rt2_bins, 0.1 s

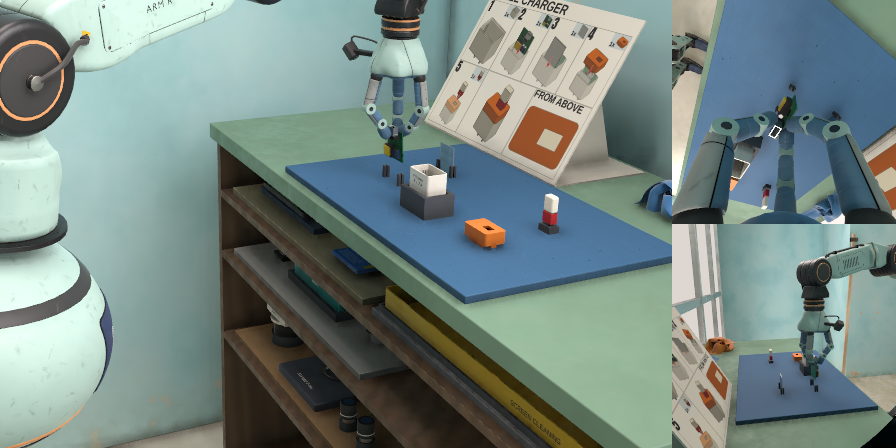R 589 357 99, 0 0 -100, 100 8 0, 8, tips 0 -17 145, 7 7 142, -6 7 143. Base. Camera -88 -1069 545, 35 86 -36, 93 -37 2

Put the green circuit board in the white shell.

0 128 128 130 128 128 128 255 128 128 128 128 128 128 128 128 128 128 128 128
